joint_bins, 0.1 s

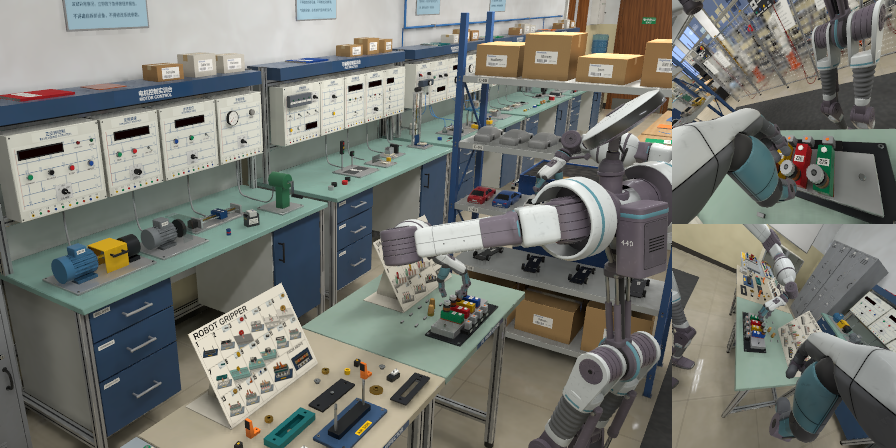R joints 108 74 -96 97 125 -72 -62, 598 -401 384, 0 0 -100, 17 99 0, 22, tips 24 29 133, 25 88 135, 9 54 92. L joints 80 54 -93 104 111 -63 -79, 514 167 121, 0 1 -100, 47 88 0, 39, tips 21 -28 153, 34 -88 155, 9 -87 155. Torso joints 559. Base. Camera -1105 1653 1169, 81 -49 -34, -52 -86 0

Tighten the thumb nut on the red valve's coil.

129 128 128 128 128 128 128 47 128 128 128 128 128 128 128 128 128 129 129 127 129 129 132 128 84 128 128 128 128 128 128 128 128 128 127 128 128 128
